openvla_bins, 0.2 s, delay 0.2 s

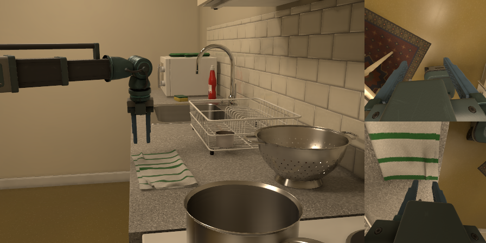R -132 58 1132, 0 94 35, -99 4 -11, 30. L -1072 1 1451, 1 98 22, 99 -4 13, 80. Camera 361, -1 -98 -22

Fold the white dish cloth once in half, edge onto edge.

128 128 128 128 128 128 95 128 128 128 128 128 128 255
